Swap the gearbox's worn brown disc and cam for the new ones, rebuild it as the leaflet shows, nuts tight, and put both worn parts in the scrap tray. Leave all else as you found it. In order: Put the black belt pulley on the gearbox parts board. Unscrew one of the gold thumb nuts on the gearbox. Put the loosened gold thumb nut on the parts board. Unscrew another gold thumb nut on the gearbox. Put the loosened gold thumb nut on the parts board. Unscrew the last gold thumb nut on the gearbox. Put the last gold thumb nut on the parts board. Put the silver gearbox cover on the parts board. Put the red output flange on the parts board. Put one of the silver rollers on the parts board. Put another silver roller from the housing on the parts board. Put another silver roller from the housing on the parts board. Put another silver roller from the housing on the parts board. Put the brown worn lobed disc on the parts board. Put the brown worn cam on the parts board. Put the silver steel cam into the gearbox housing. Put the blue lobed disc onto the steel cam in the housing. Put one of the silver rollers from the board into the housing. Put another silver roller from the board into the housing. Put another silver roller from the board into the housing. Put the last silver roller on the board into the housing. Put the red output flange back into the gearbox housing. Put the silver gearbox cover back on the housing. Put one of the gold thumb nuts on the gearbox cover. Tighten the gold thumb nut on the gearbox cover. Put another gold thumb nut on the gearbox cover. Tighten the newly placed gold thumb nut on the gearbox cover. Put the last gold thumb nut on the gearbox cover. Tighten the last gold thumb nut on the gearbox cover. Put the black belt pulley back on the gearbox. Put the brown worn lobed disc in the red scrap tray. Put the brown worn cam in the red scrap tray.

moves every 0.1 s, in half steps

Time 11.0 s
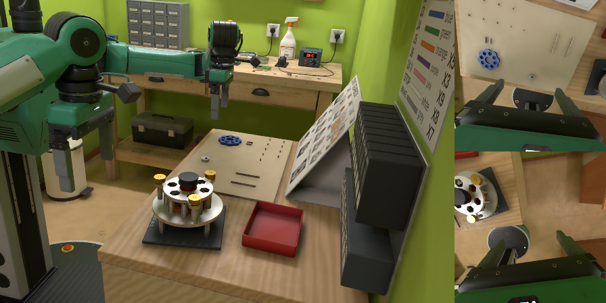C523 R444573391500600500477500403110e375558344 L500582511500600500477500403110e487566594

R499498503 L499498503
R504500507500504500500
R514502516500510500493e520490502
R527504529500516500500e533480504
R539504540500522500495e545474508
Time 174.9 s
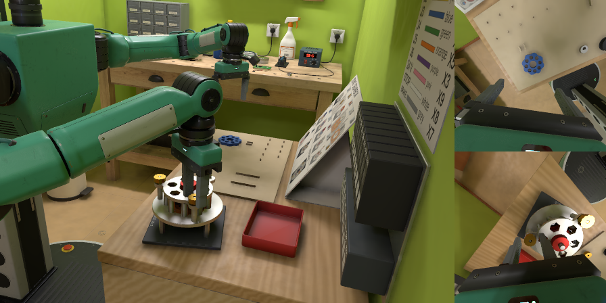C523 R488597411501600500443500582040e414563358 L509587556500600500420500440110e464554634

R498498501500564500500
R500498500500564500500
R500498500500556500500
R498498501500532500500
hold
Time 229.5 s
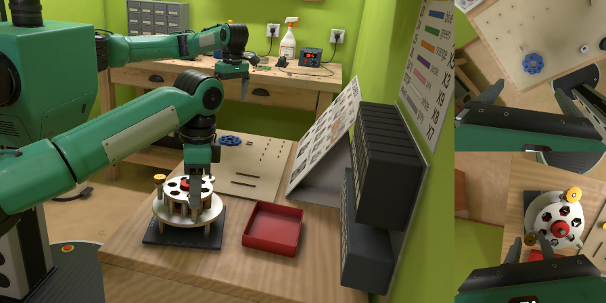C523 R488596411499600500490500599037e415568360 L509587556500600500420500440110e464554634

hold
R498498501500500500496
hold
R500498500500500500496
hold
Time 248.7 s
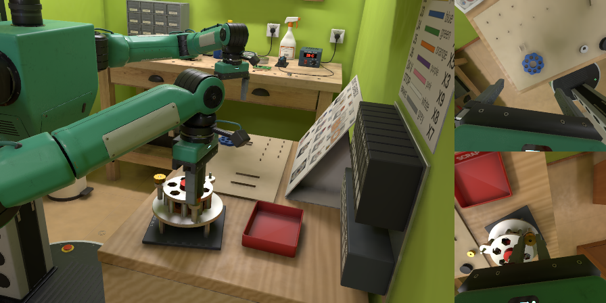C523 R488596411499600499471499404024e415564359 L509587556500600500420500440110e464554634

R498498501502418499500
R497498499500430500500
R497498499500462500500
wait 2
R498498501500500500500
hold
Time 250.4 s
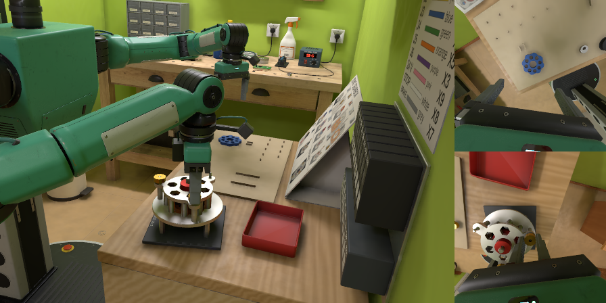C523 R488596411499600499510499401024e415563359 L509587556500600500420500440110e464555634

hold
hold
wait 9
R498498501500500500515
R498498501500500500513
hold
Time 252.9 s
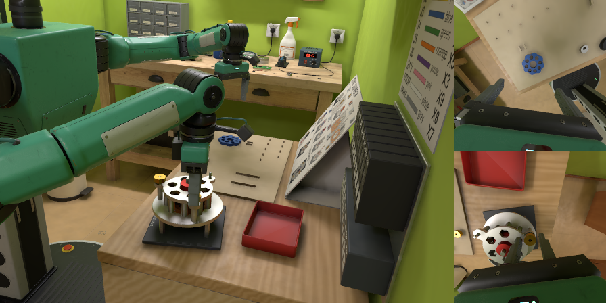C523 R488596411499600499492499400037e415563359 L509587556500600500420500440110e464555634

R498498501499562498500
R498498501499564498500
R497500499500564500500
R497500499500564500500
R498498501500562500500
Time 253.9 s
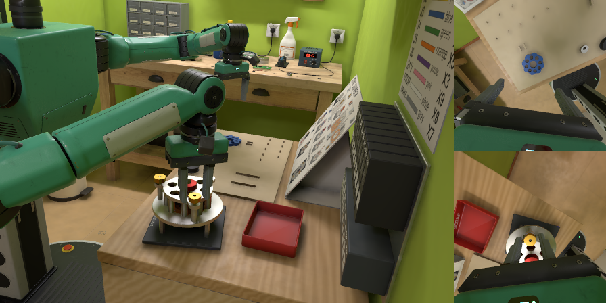C523 R488596411499600499405498468037e415564359 L509587556500600500420500440110e464555634

R498498501499564498500
R498498501500564500500
R498498501500562500500
R500498500500562500500
R500498500499564498500
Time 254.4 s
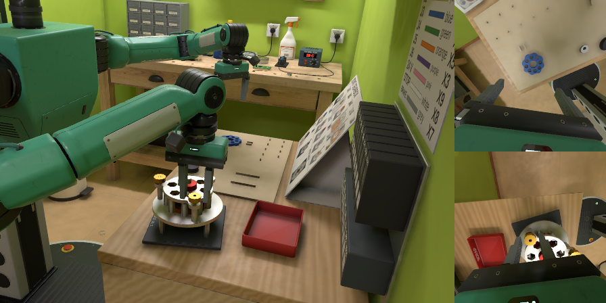C523 R488596411498600500403498525037e416565360 L509587556500600500420500440110e464555634

R497500499499564498500
R496500499500562500500
R496498501500562500500
R498498501500564500500
R498498501498564501500
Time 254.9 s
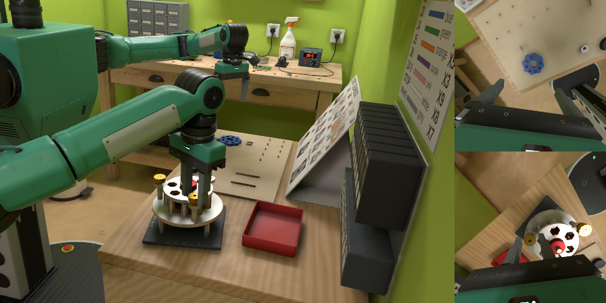C523 R488596411498600500433499575037e415566360 L509587556500600500420500440110e464555634

R497498499498562501500
R498498501499562498500
R497498499499564498500
R498498501500564500500
R498498501500548500500
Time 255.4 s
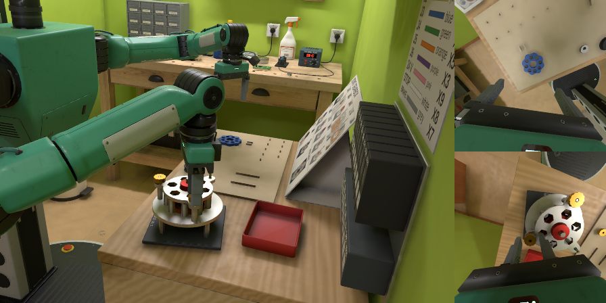C523 R488596411499600501484499599037e416567360 L509587556500600500420500440110e464555634

R498498501500524500500
R497498499
hold
hold
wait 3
R498498501500500500496
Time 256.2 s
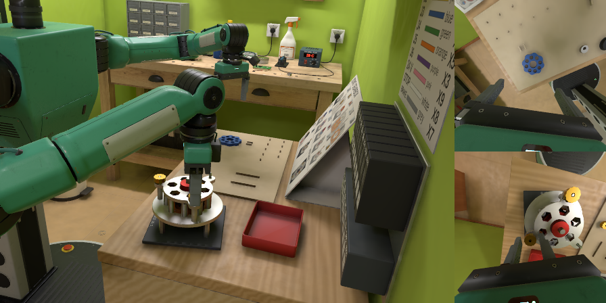C523 R488596411499600501490499599037e415567360 L509587556500600500420500440110e464555634

hold
R498500501500500500496
hold
R497498499499500498496
hold
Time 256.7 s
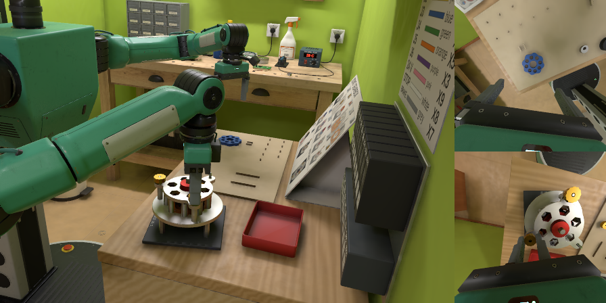C523 R488596411499600500490500599025e415567360 L509587556500600500420500440110e464555634

R498498501500500500496
hold
R498498501500500500496
hold
R498498501500500500505
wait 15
R498498501500482500500
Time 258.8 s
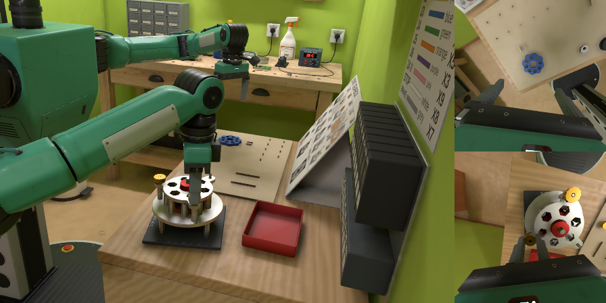C523 R488596411499600500489500599023e416567360 L509587556500600500420500440110e464555634

R498498501500450500500
R498498501500426500500
R498498501500420500500
R498498501501420502500
R498498501501418502500
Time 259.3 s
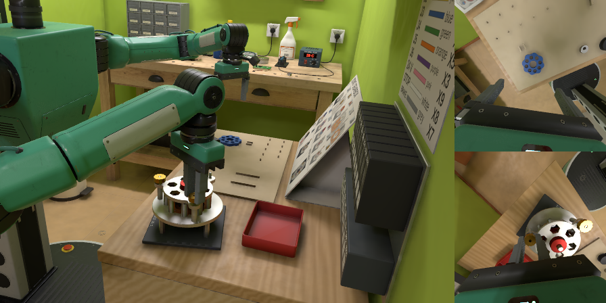C523 R488596411498600499430499571024e416566360 L509587556500600500420500440110e464555634

R498498501503418501500
R498498501503418501500
R498498501503418501500
R498498501503418501500
R500498500500420500500
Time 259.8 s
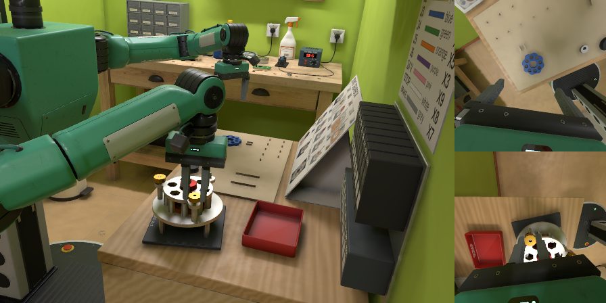C523 R488595411498600500400498504023e416566360 L509587556500600500420500440110e464555634

R500498500500420500500
R498498501500418500500
R498498501502418499500
R498498501502418499500
R498498501500418500500
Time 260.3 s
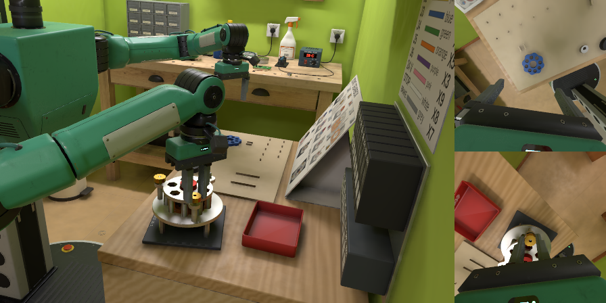C523 R488595411499600499424499435023e415565359 L509587556500600500420500440110e464555634

R498498501500418500500
R498498501500420500500
R498498501500420500500
R498498501500418500500
R498498501501418502500
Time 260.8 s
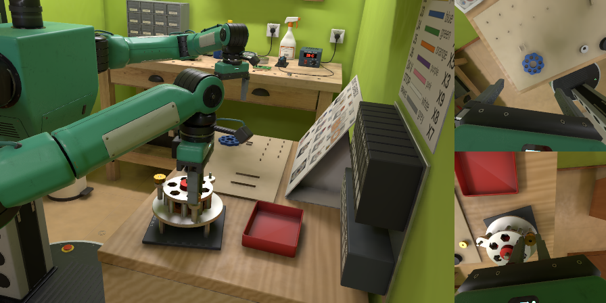C523 R488595411500600499489499401023e415564359 L509587556500600500420500440110e464555634

R497498499501436502500
R497498499500468500500
hold
R498498501
hold
R498498501500500500500
hold
R497496499e500490500
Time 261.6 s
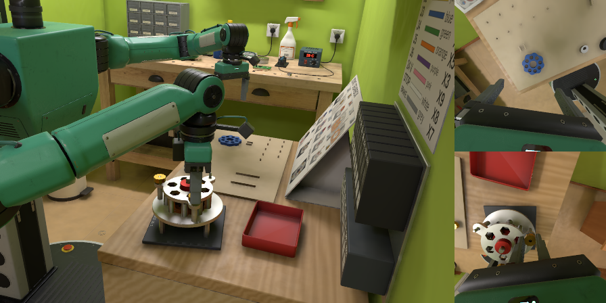C523 R488595411499600499510499401023e415564359 L509587556500600500420500440110e464555634

hold
R498496501e499486498
R498498501
Re502488499
R497494499
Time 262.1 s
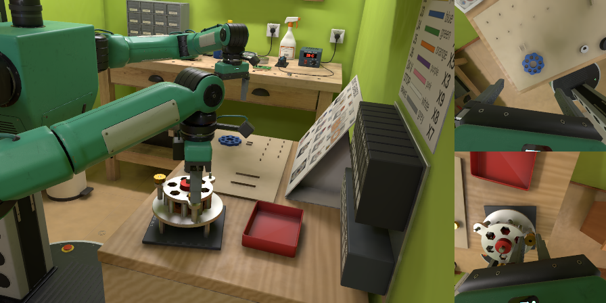C523 R488595411499600499511499401023e415561359 L509587556500600500420500440110e464555634

Re500488500
Le503502497
R498498501e502486499
R498498501
hold
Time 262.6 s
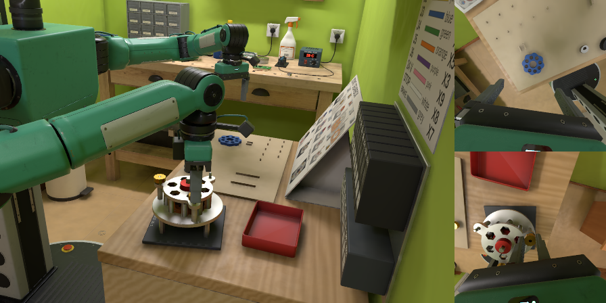C523 R488595411499600499510499401024e415558358 L509587556499600500420500440110e464556634

hold
hold
hold
R498498501
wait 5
R498498501
hold
R498488501500500500504
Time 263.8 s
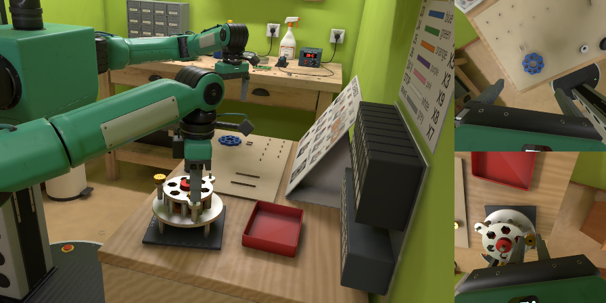C523 R488594411499600499510499401023e415558358 L509587556500600500420500440110e464556634

R498472501502500499500
R498458513502502499500
R498454537501504497500e522472514
R495464561501508497500e528458520
R494482576500510500500 Le501498497
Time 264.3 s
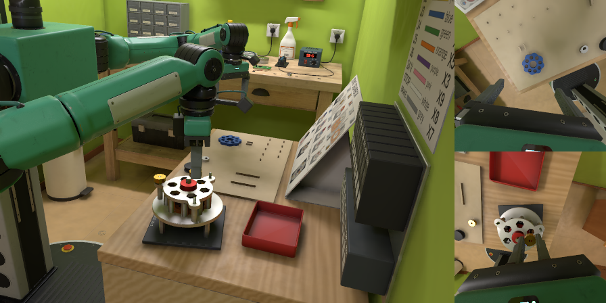C523 R488586420501600500506500400023e418551360 L508587556500600500420500440110e464555634

R493498580501512502500
R494498584502512499500
R493504585502512499500
R493498585500512500500
R491498585500512500500
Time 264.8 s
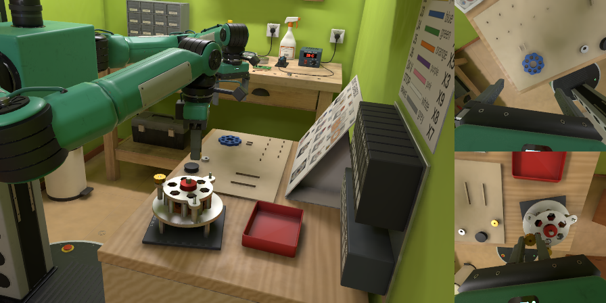C523 R486586443500600500495500400023e429549369 L509587556500600500420500440110e464555634

R491498587500512500500
R493500587502512499500
R493502585502512499500
R492516577500512500500
R491536566500510500500
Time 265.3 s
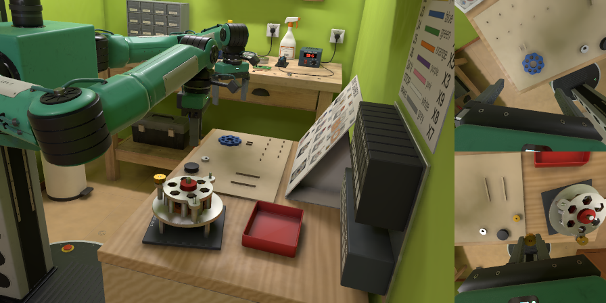C523 R485588465500600499484499401023e442548382 L509587556500600500420500440110e464555634

R491554556502510499500
R492566545502508499500
R491574537500506500500
R493576530500506500500
R494572521
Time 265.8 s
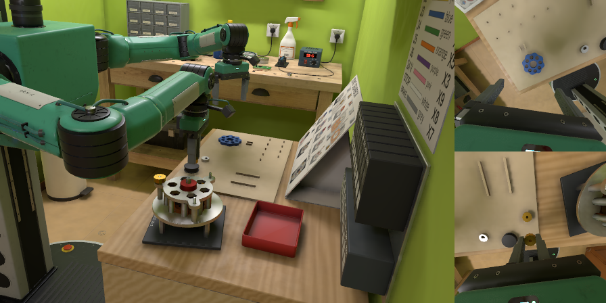C523 R484607475499600500477499403023e447557390 L509587556500600500420500440110e464555634

R497564509
R498552501
R499536498
R499520498
R497506499
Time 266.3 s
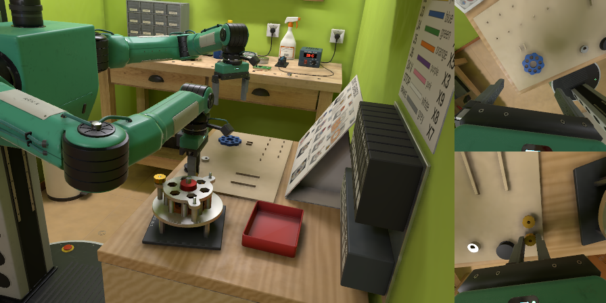C523 R484618476500600500477500403023e447564391 L509587556500600500420500440110e464555634

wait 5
R499498496
hold
hold
hold
R497500499
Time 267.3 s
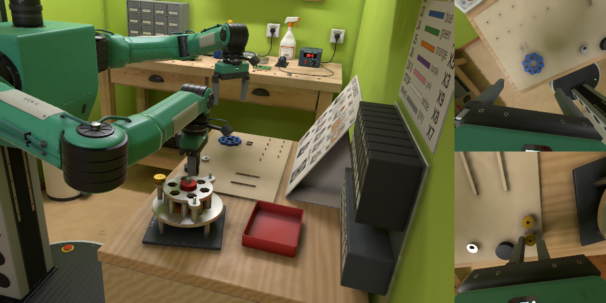C523 R484618476500600500477500403023e447564391 L509587556500600500420500440110e464555634

R497504499
R497506499
R497506499
R497504499
R497504499
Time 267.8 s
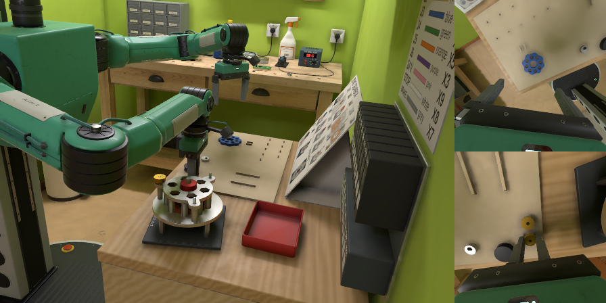C523 R484619476500600500477500403023e447565391 L509587556500600500420500440110e464555634

R499506498
R497498499
hold
hold
hold
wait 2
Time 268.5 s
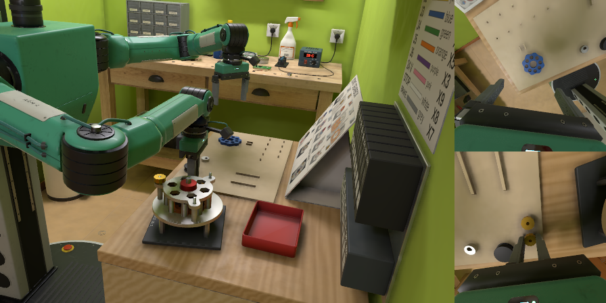C523 R484619476500600500477500403023e447565391 L509587556499600500420500440110e464555634

R499498498500500500514
R499498498502500499511
hold
hold
R498498501
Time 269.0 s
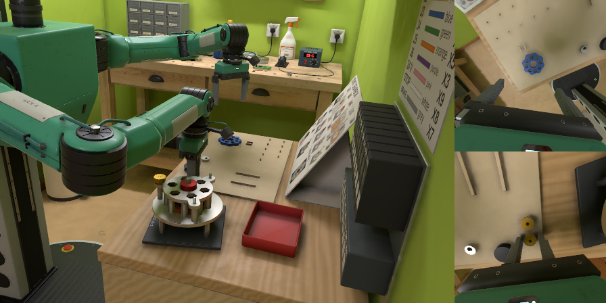C523 R484619476500600501477500403034e446565390 L509587556500600500420500440110e464555634

hold
hold
R497496499
R497480499
R497462499499502498500
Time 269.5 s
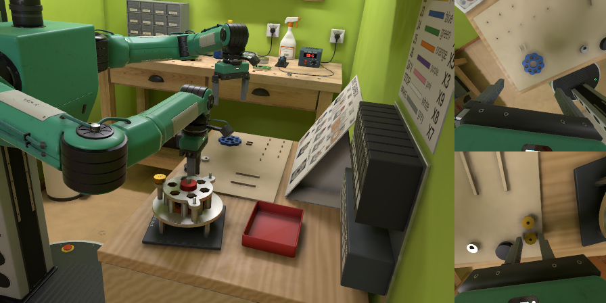C523 R484618476500600501477501403034e447565390 L509587556499600500420500440110e464555634

R496438495
R495426491500504500500
R494432487500516500500
R493448485500528500500
R491458480500534500500
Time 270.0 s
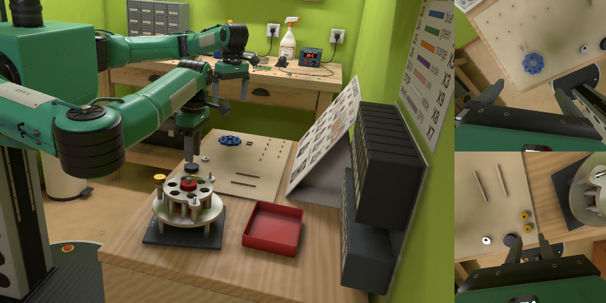C523 R483601473501600500463500407034e446557389 L509587556500600500420500440110e464555634

R492460477500534500500
R490460476500534500500
R490460478500534500504
R490462478500534500500
R490464478500534500497
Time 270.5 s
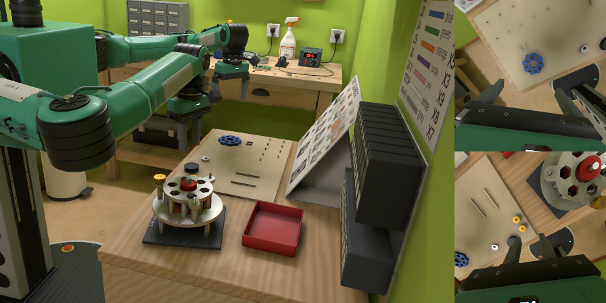C523 R481591468501600500436500423037e443551384 L509587556500600500420500440110e464555634

R489466474500534500500
R487472473500534500500
R487482475500536500500
R489488474501536502500
R489492474501534502500
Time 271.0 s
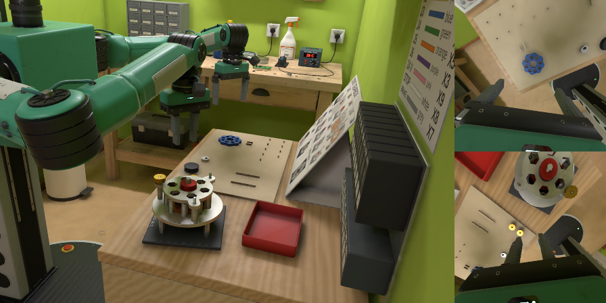C523 R478586461500600500415500447035e439548379 L509587556499600500420500440110e464555634

R489494472500534500504
R487498473499534498500
R487498473500534500500
R489498472500534500497
R489498472500534500500
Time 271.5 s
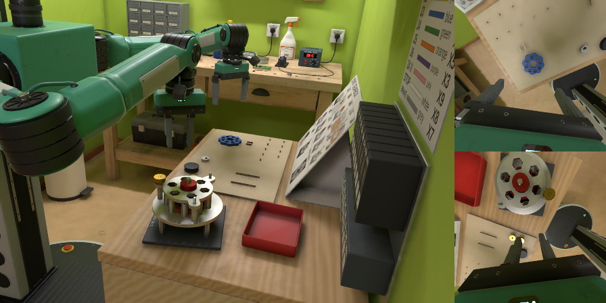C523 R476586454501600500403500476036e434548374 L509587556499600500420500440110e464555634

R488500470500534500500
R486498471500534500500e478494478
R486498471500534500500 Le503500497
R489498472500534500500e477496480
R489502472500534500500
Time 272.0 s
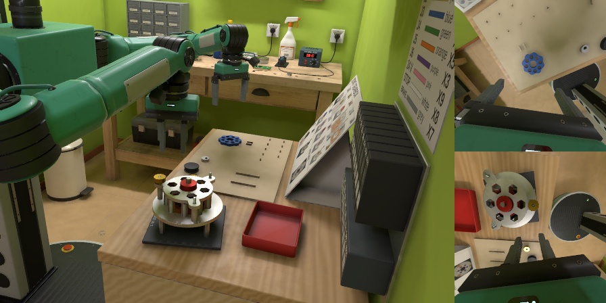C523 R473586447500600500400500508036e428548368 L509587556499600500420500440110e464556634

R489494472500536500500
R487498473500536500500
R489498472500534500500
R489498474500534500500
R489498474500534500500
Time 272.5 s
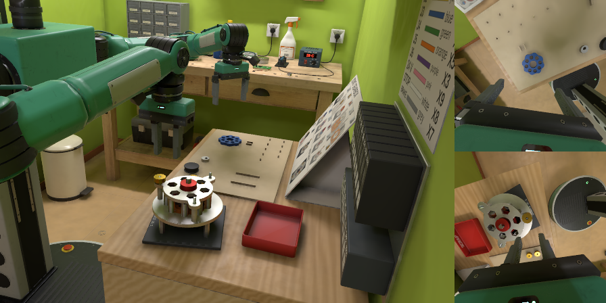C523 R471586440500600500407500536036e421547363 L509587556500600500420500440110e464556634

R487498475500534500500
R487500473500534500500
R489500474500534500500
R490504476500532500500
R491516480500526500500
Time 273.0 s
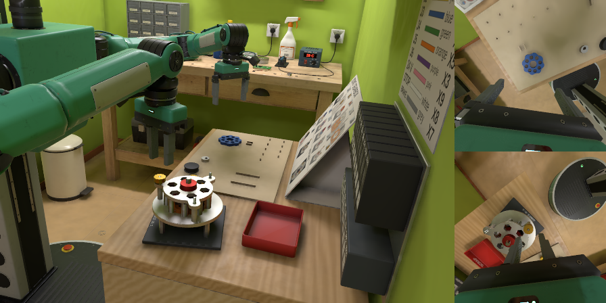C523 R468587433500600500424500565036e415547359 L509587556500600500420500440110e464556634

R493526485500516500500
R495528491500508500500
R497526497
R496516501
R498504501
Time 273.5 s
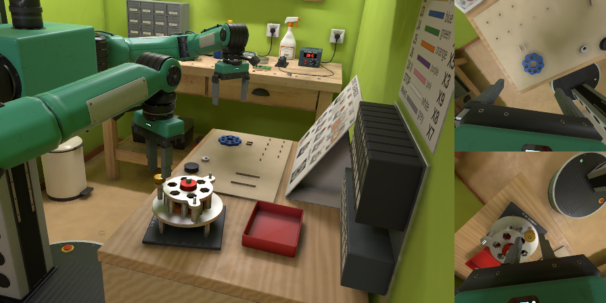C523 R467593432500600500428500569036e413551357 L509587556499600500420500440110e464556634

hold
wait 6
R498504501
R498510501500500500503
R498516501
R498518501500500500496
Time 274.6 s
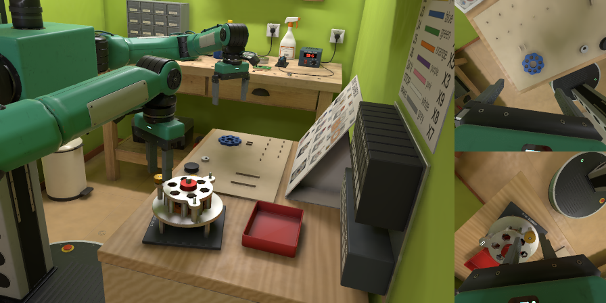C523 R468595432500600500428500569039e413552357 L509587556500600500420500440110e464556634

R498516501
R497510499
R497504499
hold
hold
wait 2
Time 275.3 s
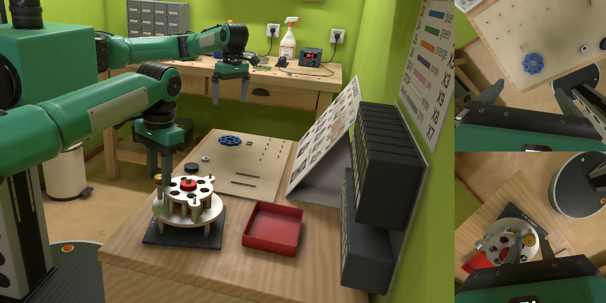C523 R468597432500600500428500569035e413553357 L509587556500600500420500440110e464556634

R498498501499500498496
hold
R497498499500500500496
hold
R498498501500500500496
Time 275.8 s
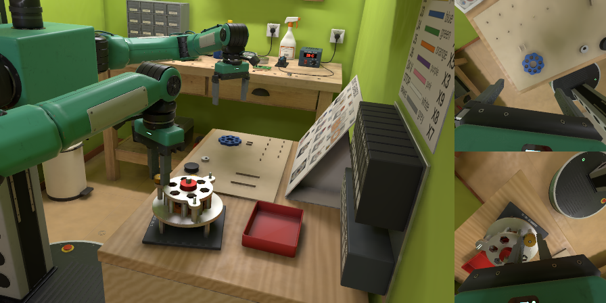C523 R468597431500600500428500569026e413553357 L509587556500600500420500440110e464556634

hold
R496498501502500499496
hold
R496498501500500500496
hold
R498498501
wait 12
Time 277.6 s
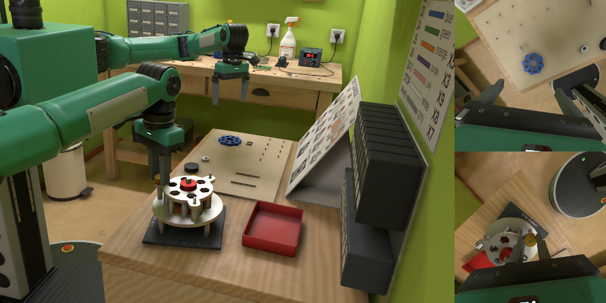C523 R468597431500600500428500569025e413553357 L509587556500600500420500440110e464556634

R498498501500492500500
R498498501500480500500
R498498501500472500500
R498498501500468500500
R498498501500468500505
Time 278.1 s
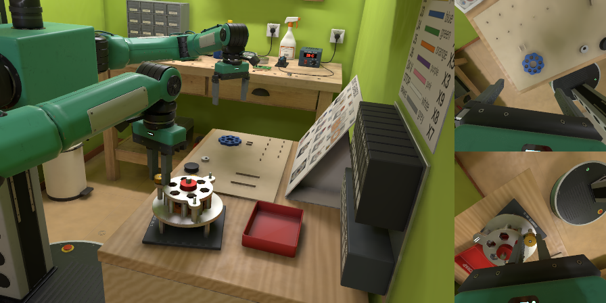C523 R468597432500600500416500555025e413553357 L509587556500600500420500440110e464556634

R497498499500468500500
R497498499500468500500
R497498499500468500505
R497498499500468500500
R497498499500468500500
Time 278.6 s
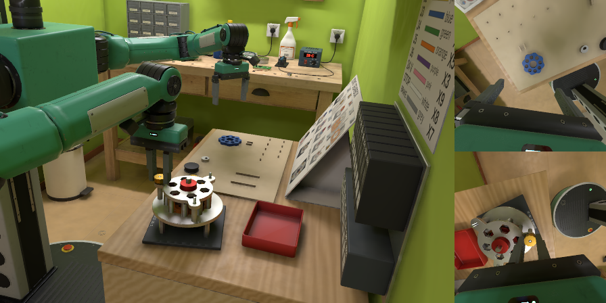C523 R468597432500600500404500529024e413554357 L509587556500600500420500440110e464556634

R497498499500468500500
R497498499500468500500
R497498499500468500500
R498498501500468500500
R498498501500470500500
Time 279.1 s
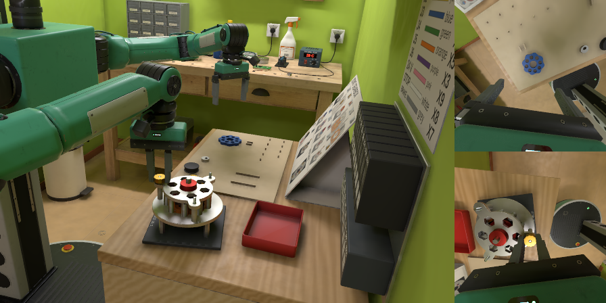C523 R468597432500600500400500499024e413555357 L509587556500600500420500440110e464556634

R498498501500470500500
R498498501500468500500
R498498501500468500500
R498498501500476500500
R498498501500488500500
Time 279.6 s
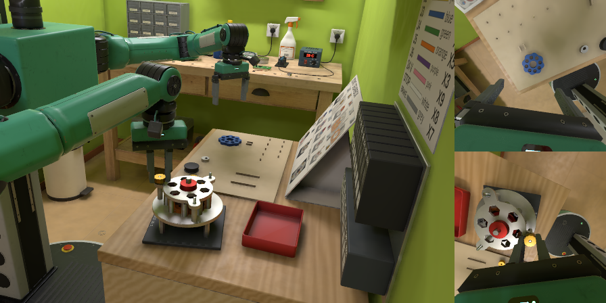C523 R468597432500600500404500473024e413555357 L509587556500600500420500440110e464556634

hold
hold
R498498501500494500500
R498498501500468500500
R498498501500438500500
